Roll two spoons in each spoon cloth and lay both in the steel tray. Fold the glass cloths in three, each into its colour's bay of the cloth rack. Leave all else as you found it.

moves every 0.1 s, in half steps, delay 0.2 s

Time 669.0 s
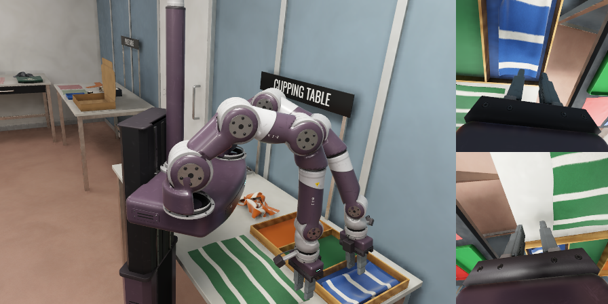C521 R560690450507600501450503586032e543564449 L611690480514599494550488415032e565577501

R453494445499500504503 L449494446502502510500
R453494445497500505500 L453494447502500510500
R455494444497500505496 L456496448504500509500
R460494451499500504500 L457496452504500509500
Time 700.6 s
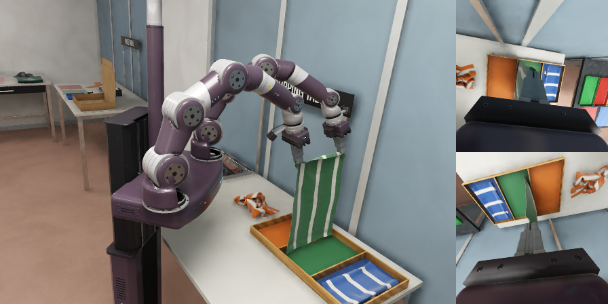C521 R567620540526595517449499586002e497540495 L617620570539592503548483414002e530541563

hold
hold
hold
hold
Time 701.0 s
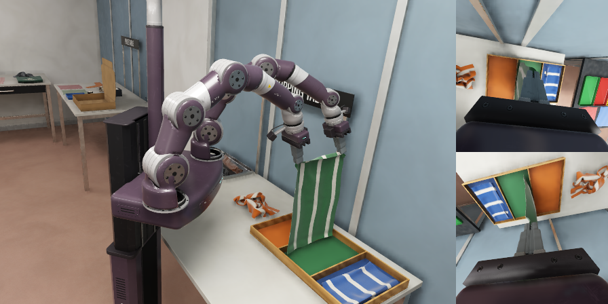C521 R567620540526595517449499586002e497540495 L617620570539592503548483414002e530541563

R494500501 L494500501
R493502504 L493502506
R493504504500500502500 L493502506
R493504504 L495502505
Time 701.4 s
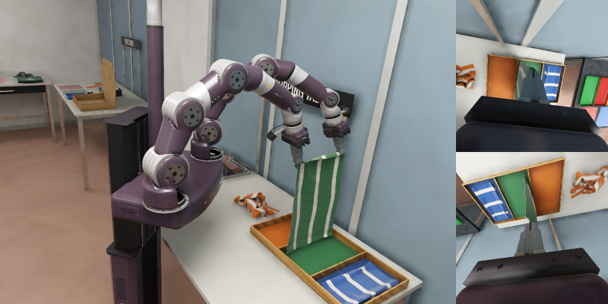C521 R566620541526595517449499586002e497540495 L616620571539592503548483414002e529541564

R494502501 L497502503
R496500499
R495500497 L498500498
R495502497 L498500498
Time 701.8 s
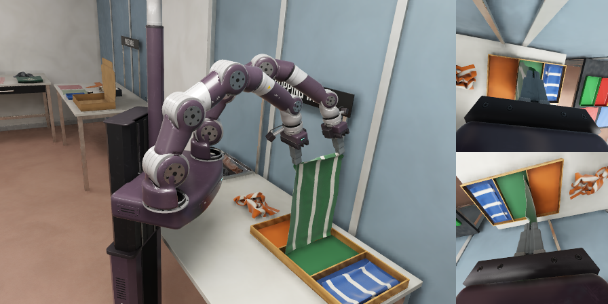C521 R566621541525595517449498586002e498541495 L616621572539592503548483414002e529541564

R495504497 L498502498
R498506498 L498506498
R498506498 L500508498
R497506497498500502500 L500506498
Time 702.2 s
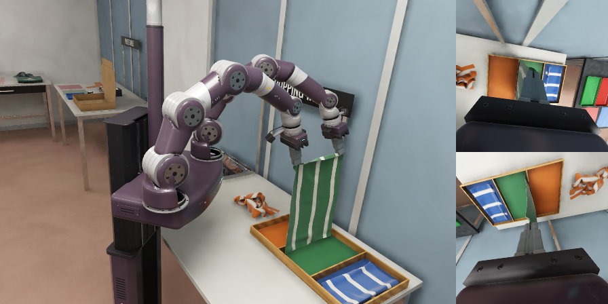C521 R566623541526595517449498586002e498541496 L616622572539592503548483414002e530541564

R497506497 L498506498
R497506495 L497506497
R500504490 L500504492
R503500485498500500500 L505500485500502500500
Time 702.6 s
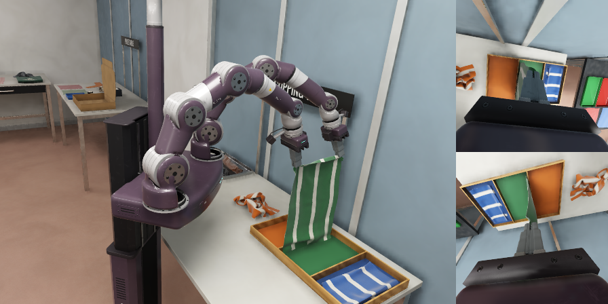C521 R566624541525596516449498586002e499542496 L616624572539592503548483414002e530542564

R504500483 L508498482
R506500482498500500500 L508498482498500500500
R506500480 L506500482
R504498481498502500500 L506500482498500500500
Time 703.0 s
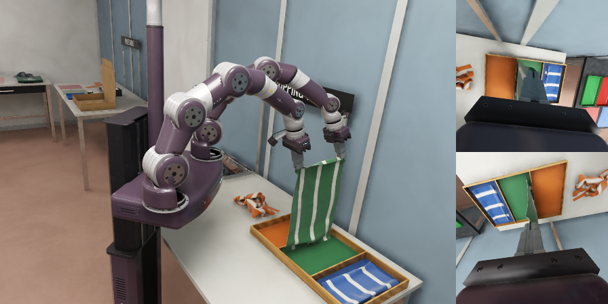C521 R568625537524596515449499586002e500542495 L618625568538592502547483414002e532543563

R504498483 L506498482
R506500482498500500500 L506498482
R506500480 L506500482500500500500
R506498482498500500500 L506500482
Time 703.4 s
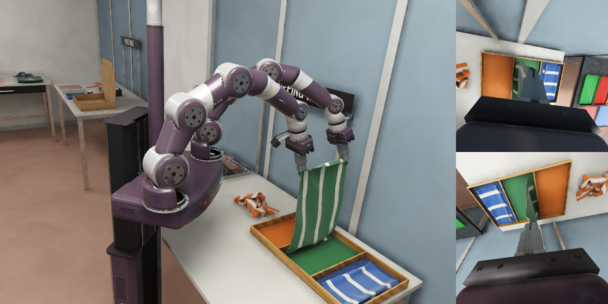C521 R570625534524596514449500586002e501542494 L620625564537593502548482414002e534545561

R505500485 L506498482498502500500
R505502485498500500500 L507498484
R504502483 L507500484
R506500482 L507502484500500498500
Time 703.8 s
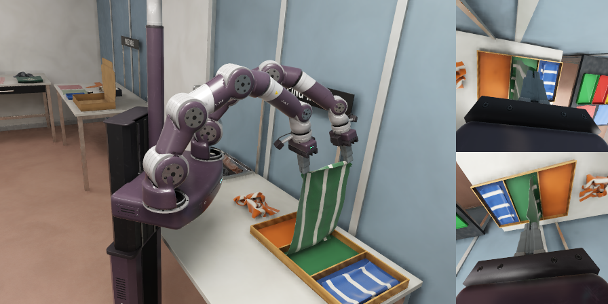C521 R572626531523596513449501586002e502543493 L622626561537593500547482414002e536546560

R506500482498500500500 L507500484
R506500482 L508498482498500498500
R506500482 L508500482
R506502482498502500500 L507502484
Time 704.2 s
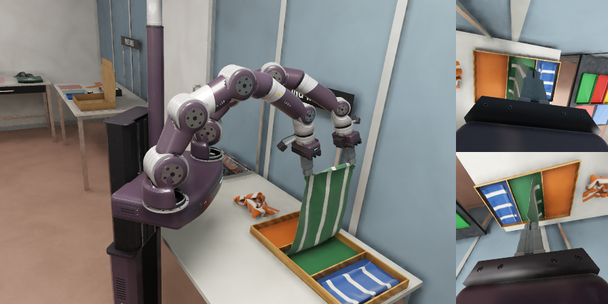C521 R574626527523597512449501586002e504543492 L624626558537593500547481414002e538548559

R504506483 L505504485
R503508485498500500500 L505508487
R503510485 L505510487
R503510485498500500500 L505508487498500498500
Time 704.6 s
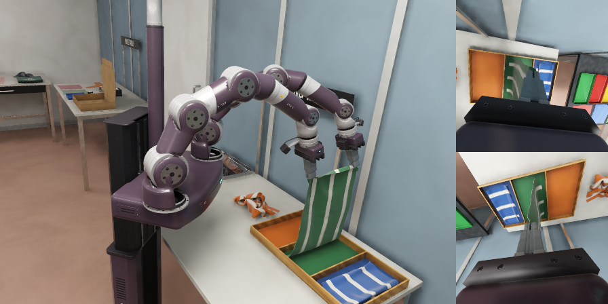C521 R576628524523597511450502586002e505544491 L626628554537593499547481414002e540549557

R503510485 L505508485
R503510485498500500500 L505510485
R503514485 L505514487
R505518485498500502500 L507520486
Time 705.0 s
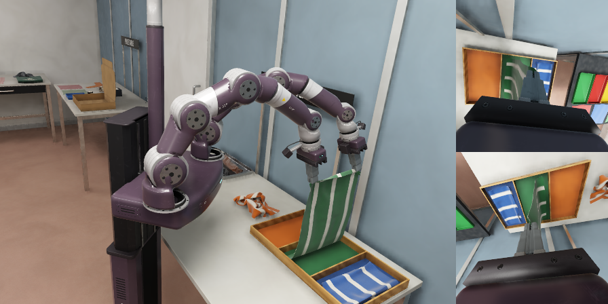C521 R578631521522597510450503586002e507546490 L628631551537593498547480414002e542552556

R505522485 L507522486
R503522485498502502500 L505518487498502498500
R501518487498500500500 L502514489
R498512490 L500508492
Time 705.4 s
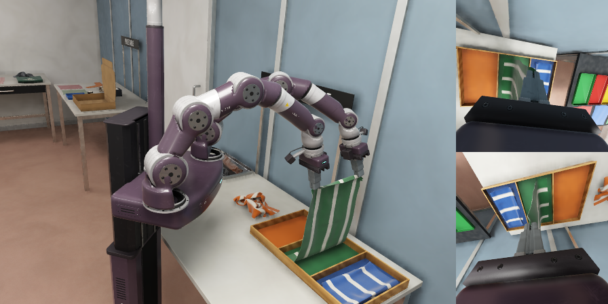C521 R580636518521597509450503587002e510548490 L630636549537593497547479414002e544555555

R497504495 L499504494
L498500498
hold
hold
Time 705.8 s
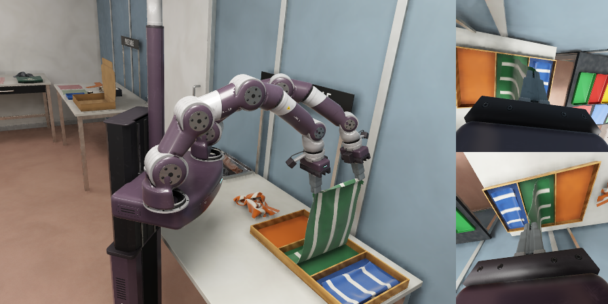C521 R580637517521597508450503586002e510549490 L630637548537593497546478414002e545556555

hold
R495498497
hold
hold
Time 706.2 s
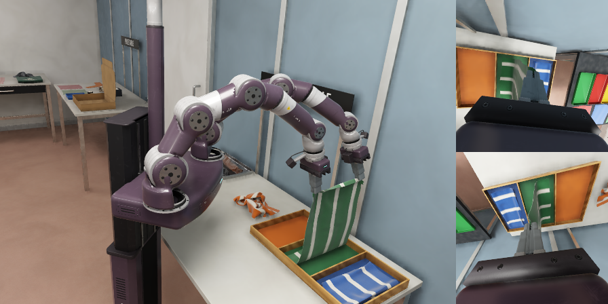C521 R580638517521597508450503586002e510549490 L630637548537593497546478414002e545556555

hold
hold
hold
R499502494 L499500496
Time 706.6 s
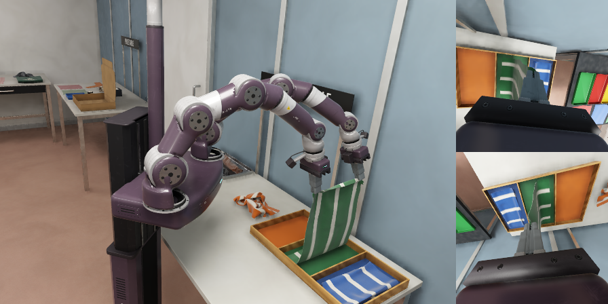C521 R580637517521597509450503586002e510549489 L630637548537593497546478414002e545556555

R502508489 L502506491
R503514485 L505514485
R506522482498502500500 L508520480
R508524480 L510524479498500500500
R508524480498500500500 L510524479
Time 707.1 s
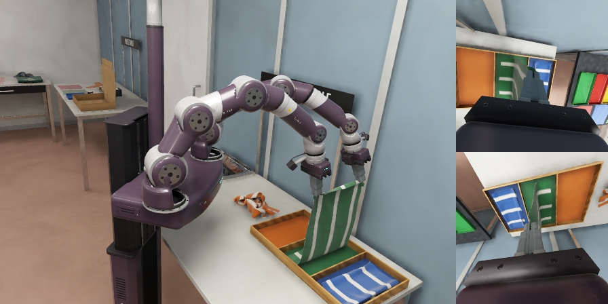C521 R581640515521597508450503586002e512551489 L631640546537593497546479414002e547559553

R507524478 L510524479
R507526476498500500500 L510524479
R507524476 L510522479498500498500
R507522478498500500500 L508518482
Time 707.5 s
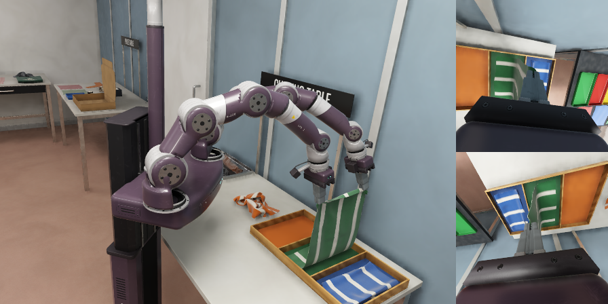C521 R584646511520598507450504586002e516555488 L634646541536593496547478414002e550565551

R503518487 L502518489
R497514497 L498516498
R492512502 L495514503
R491514504 L493514506
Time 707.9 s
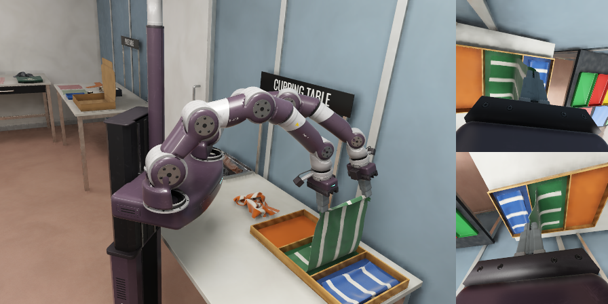C521 R586651507520598506450505586002e518558487 L636651538536593495547477415002e552568550

R488520511 L488516513502500500500
R484524520500500502500 L484522520502500502500
R483526524 L483524524503500503500
R481528525500500502500 L483524526503500503500
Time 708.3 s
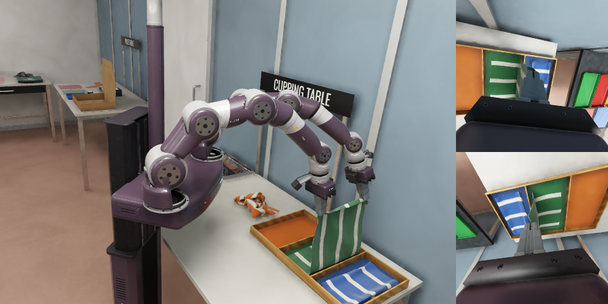C521 R584655510520598506450505586002e518560489 L634655541536593495547478414002e552569551

R480528523500500502500 L483526526503500503500
R480526523500500502500 L485526524503500503500
R481526525501500504500 L485526524503500503500
R481526525 L485526524503498503500
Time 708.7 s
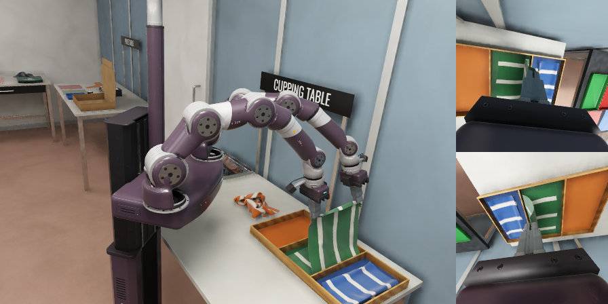C521 R581662515518598506450504586002e519563493 L631662546533594497547481414002e552571554

R483526524 L483524524503498503500
R482526522500500502500 L483524524503500503500
R481526525 L483524524503500503500
R481528525500500502500 L483526524501500504500
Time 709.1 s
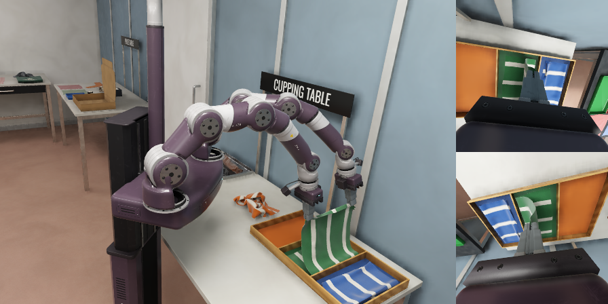C521 R578668521516598506450503586002e519567496 L628668552530595499548484414002e553573556

R481528525 L483524524501500504500
R481526525502500502500 L485524524503500503500
R481524525501500504500 L485524524503500503500
R481524525 L485524524503500503500
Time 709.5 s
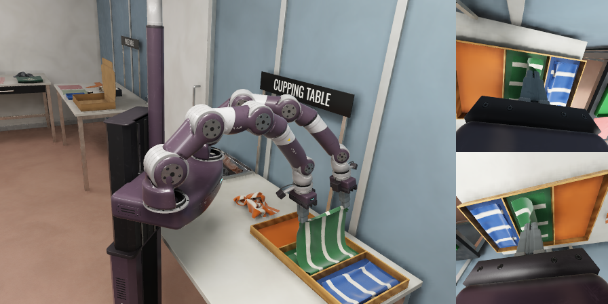C521 R574674527515599507450502586002e519571500 L624674558526596499549486414002e554576559

R480526523500500502500 L483522526501500504500
R482526522 L481522527501500504500
R483526524500500502500 L483524524503500503500
R482526522 L485526524503500503500
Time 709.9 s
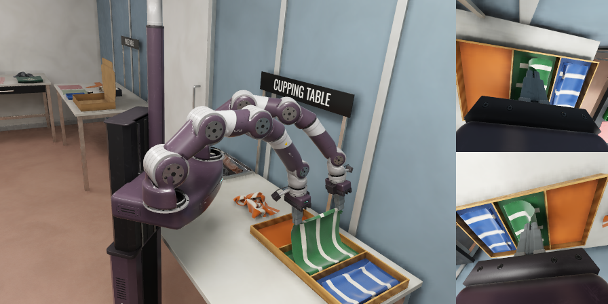C521 R571680532513599507450501587002e519576504 L621680563523597500549488414002e555579562

R487518515 L489518517
R490512508 L492510508
R491508504 L493506504
R492506502 L495504503
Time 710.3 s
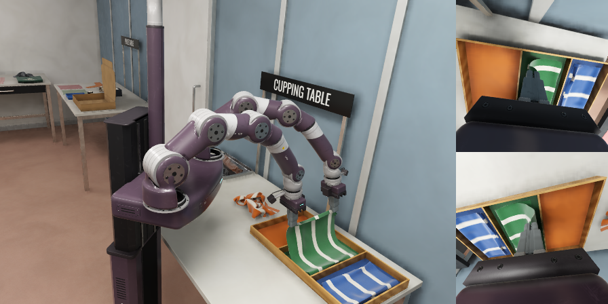C521 R568685537512599507450500586002e519579507 L618685568521598501549490414002e555581564

R494502501500500502500 L497502503
R496500499
hold
hold
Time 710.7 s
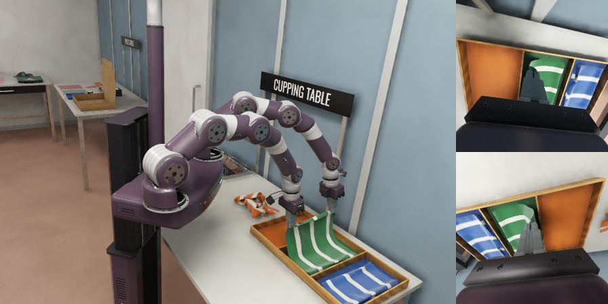C521 R568686538512599507450500586002e519580507 L618686569521598501550491414002e555582564

hold
R498502498 L498500498
R498508498 L500506498
R499512496 L501510496
R501512494 L501512496
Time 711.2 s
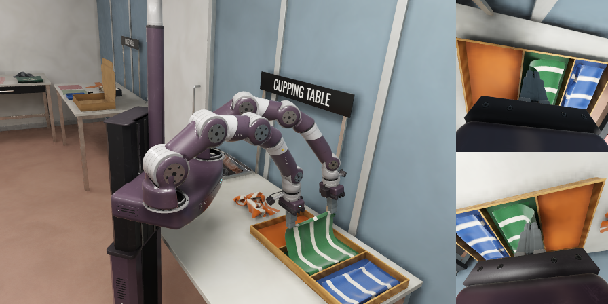C521 R568688538512599507450500586002e519581507 L618687569521598501550491414002e555583564

R501512494 L501514496
R501514494 L501514494
R503516487 L504514489500500498500
R508516480 L506516482499500496500
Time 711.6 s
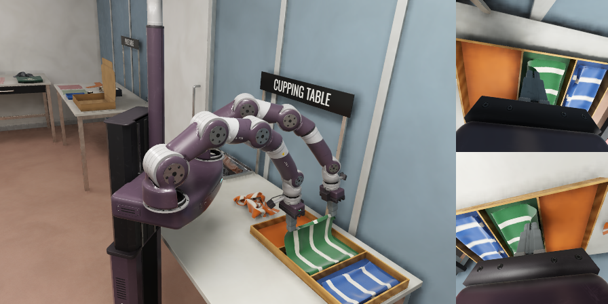C521 R569691537511599507450500586002e520584507 L619691568521598501550491414002e556586564

R509516477 L509516477501500494500
R509516477498500498500 L509516477501500494500
R509518477 L509516477499500494500
R510518479 L510516479499500494500
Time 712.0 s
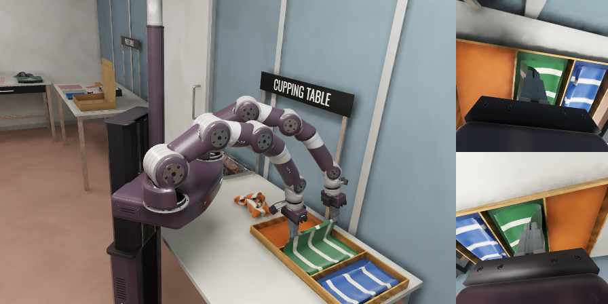C521 R571695532512599507450500586002e522588505 L621695563523597501549489414002e557590561

R508516480 L510516479499500494500
R508516480 L508516480499500494500
R508516480498500500500 L510516479499500494500
R509516477 L512516479499500494500
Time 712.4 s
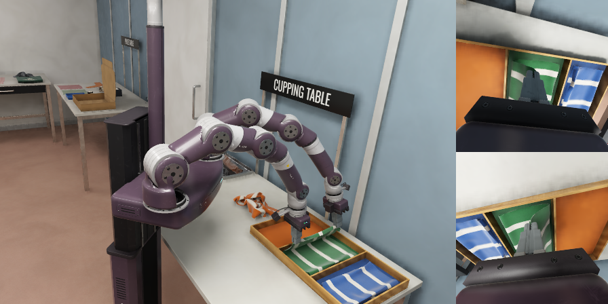C521 R574700528512599506450501586002e524591503 L623699559527596500549486414002e558595559

R509518475 L510518479499500494500
R509518477 L510518479499500494500
R509518477 L510516479499502494500
R509516477498500500500 L510516479499502494500
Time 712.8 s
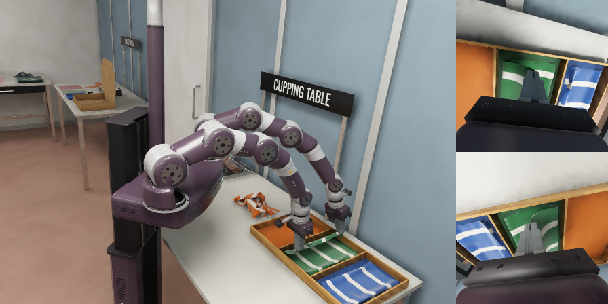C521 R576704524511599505450501586002e526596500 L626704554530595499549483414002e558601557

R509516477 L509518477499500494500
R509516475 L509516477499500494500
R507514478 L510512479499500494500
R506514480 L508512482
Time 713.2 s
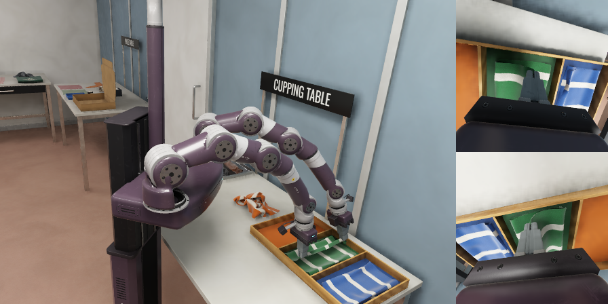C521 R579708518511599505449502586002e528600498 L629709549534594497547481414002e558606555

R506512482 L508512482499500496500
R506512482 L508510482499500494500
R506510480 L509510484
R506510482 L509510484499500496500
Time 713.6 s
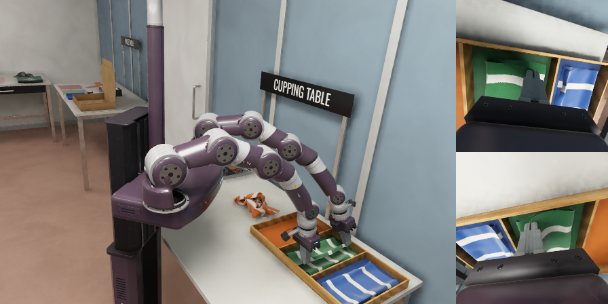C521 R581711515511599505450502586002e529604495 L631712546536593497547479414002e558612552

R504508489498500498500 L504510489499500496500
R499510494 L501508496499500496500
R497510497 L498508498499500496500
R497510497 L498508498
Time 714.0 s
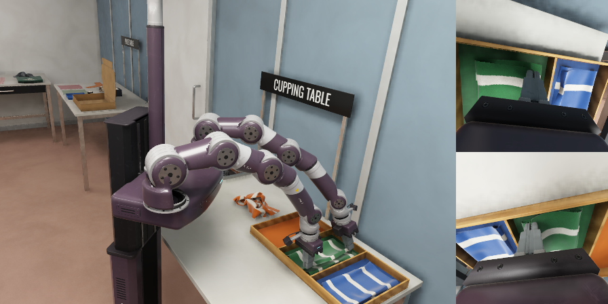C521 R583714513512599504450503586002e529607494 L633714543537593496547478414002e558616551

R496508499 L498506500
R496506499 L498502500
R496502499 L496500501
hold
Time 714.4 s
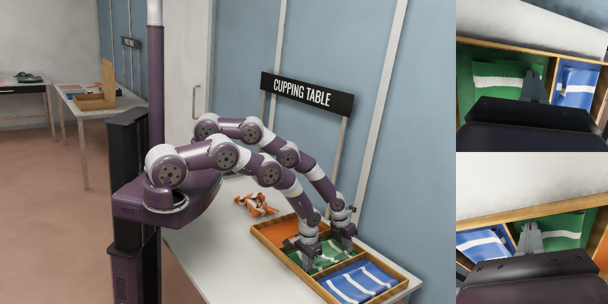C521 R583716513512599504450503586002e529610494 L633716544538592496546477415002e557618552

hold
hold
R497498497500500500514 L500496498502500498514
R499496494500500500517 L501496496502500498517
L499498494
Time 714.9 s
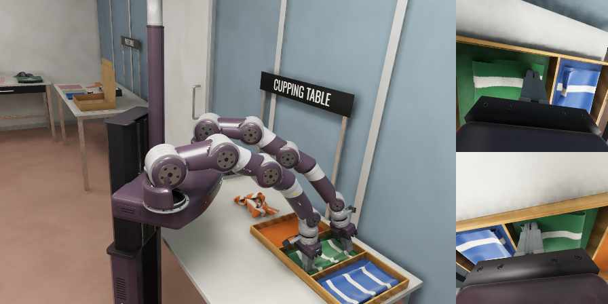C521 R582716513512599504450503586005e529610494 L633716544538592496546477415002e557618551

R501496496500500500510 L499496494500500500510
R501496496 L499494496
R501496494500500500509 L499494496500500500509
R501496494 L499494494
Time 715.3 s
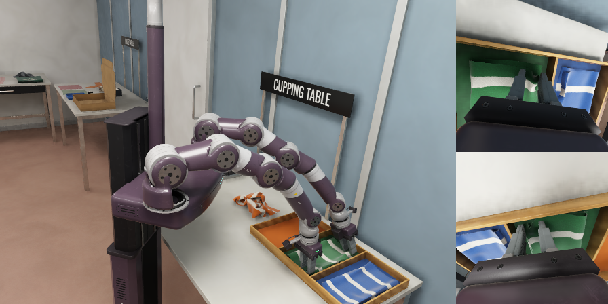C521 R583716512512599504450503586029e530610494 L633716543539592496546477414029e557618551

R499496496 L499494494
R499494496 L499494496
R499490496 L500490498
R498480498 L498478498
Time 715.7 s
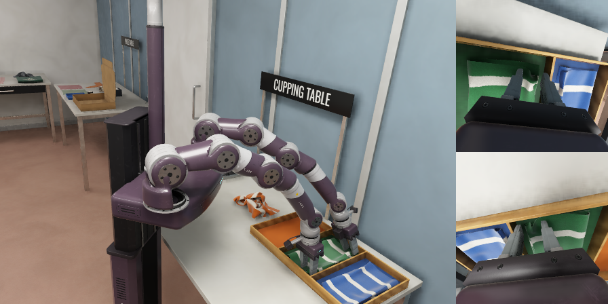C521 R583716511512599504450503586038e530609493 L634715542539592496546477414038e557618550

R498468500 L496468501
R496454501 L495456503
R495446503 L493446504
R492442508 L491442506
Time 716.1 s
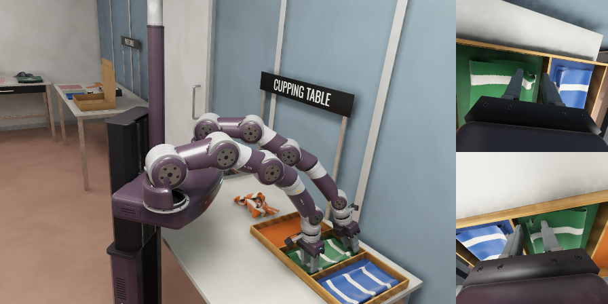C521 R584711511512599504450503586038e530602493 L634711542539592496546477414038e558611551

R490444508 L490446508
R492456508 L492458508
R493472506 L493470506
R497486503 L494484501
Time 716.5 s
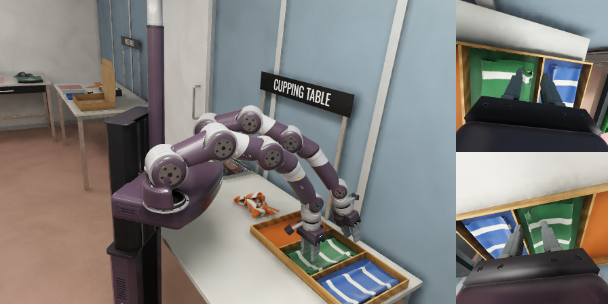C521 R582698513512599504450503586038e529592494 L633698544539592496546477414038e558599552

hold
L498498498
hold
L496496501
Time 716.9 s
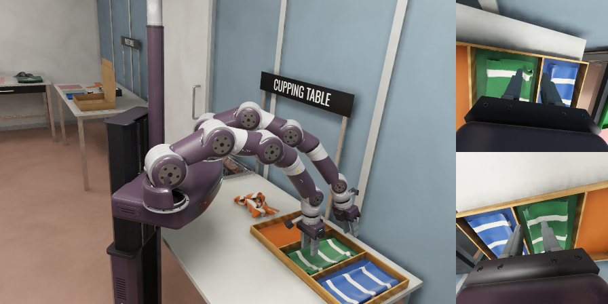C521 R582696514512599504450503586038e528590494 L632697544539592496546477414038e558597552

L489490506498496502500
L480482513499492504503
L472472521497486507500
L463464529496482509495
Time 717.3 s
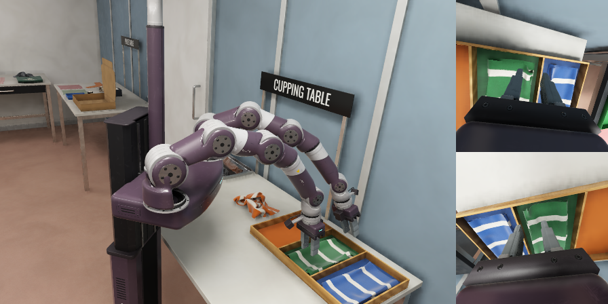C521 R582696514512599504450503586038e528590494 L631695545538592496548477416038e557594552

L454454541494476511500
L445448549495472513500
L442446552495472515500
L443450549495472515500
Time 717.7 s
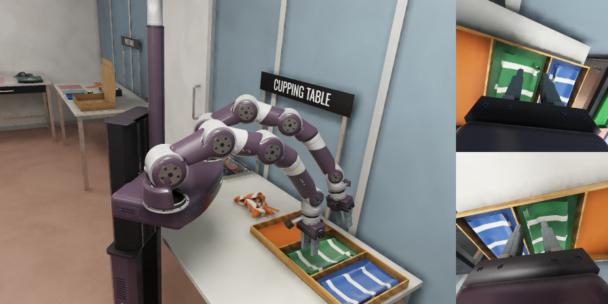C521 R582697514511599504450503586038e528590494 L622687553532595498562478425036e554581557

L452466541494468511500
L460484533495466507503
L463492535495466507500
L459494538495466505495
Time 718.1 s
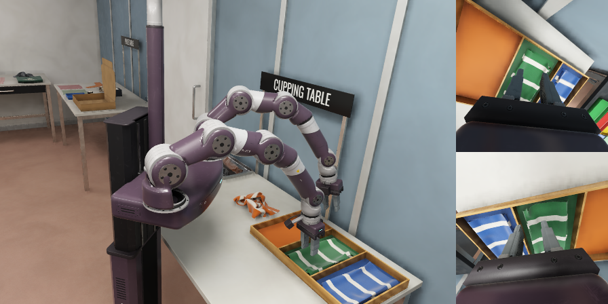C521 R582696514512599504450503586038e528591494 L611678563524597500580480443036e550571562

L456496541495466505500
L455496539495468505500
L457496538495468505500
L459494538497466505500
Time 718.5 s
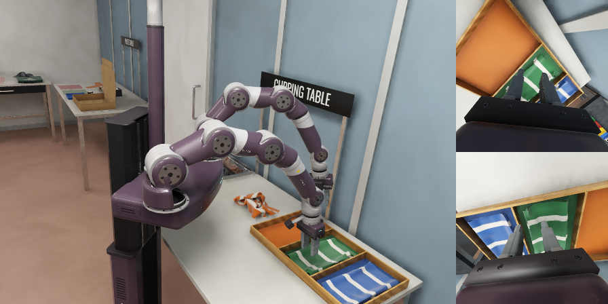C521 R582696514511599504450503586038e528591494 L603678572520598502592482466034e546567567

L459494538497466505500
L460494540497466503500
L460492540497466503500
L457492538495466505503
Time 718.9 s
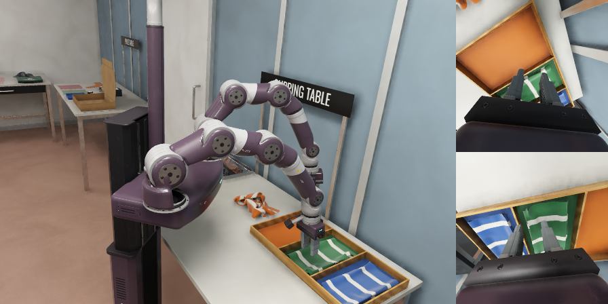C521 R582696514512599504450503586038e528591494 L594677580517599503598484492034e543563572

L459492538497468505500
L459492538497468505496
L459492536497466505500
L457496536497466505500
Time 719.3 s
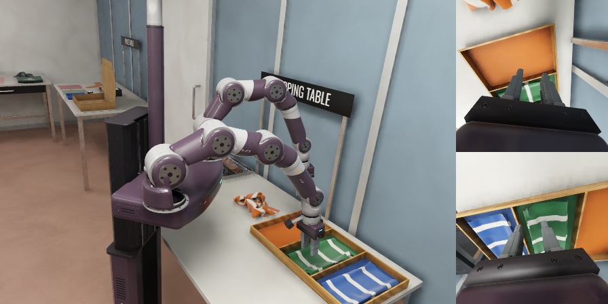C521 R582696514512599504450503586038e528591494 L585676589513599504597486518036e539561577

L457496536497466503500
L457496538497466503500
L457496538499466504500
L457496536499466504500
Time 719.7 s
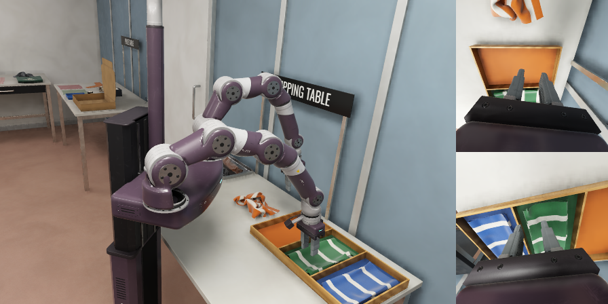C521 R582696514512599504450503586038e528591494 L576675598510599503589490544032e535559582

L459496536497468505500
L459494538497468505503
L459494538498466502500
L459494538498466502500
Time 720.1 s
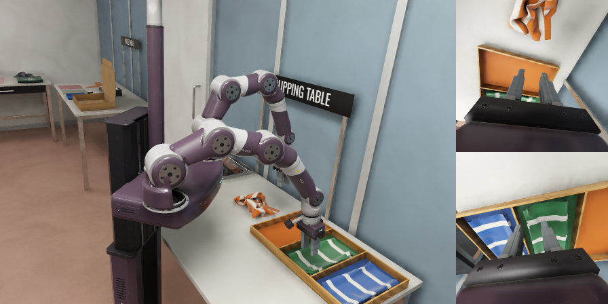C521 R582696514512599504450503586038e528591494 L567675606506600503575494565032e531557588

L457494538497466505496
L457494538497466505500
L461496535499470504500
L468496532498474502500
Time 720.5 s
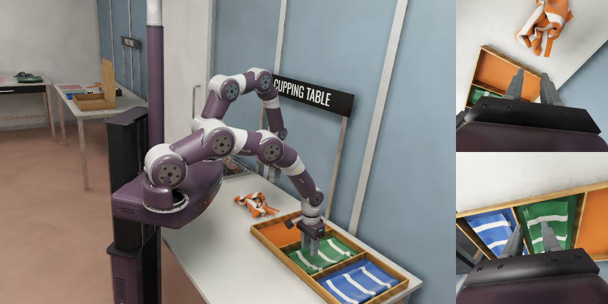C521 R582696514512599504450503586038e528591494 L557674616503600501553498585031e527556593

L473496524498478502500
L478494519500484502500
L483494514500488502500
L488496509498490502500
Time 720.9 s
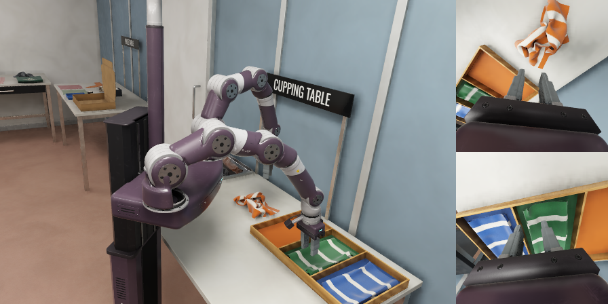C521 R582696514512599504450503586038e528591494 L552673622501600500539499592031e524556597

L493498504
R498498498
hold
hold
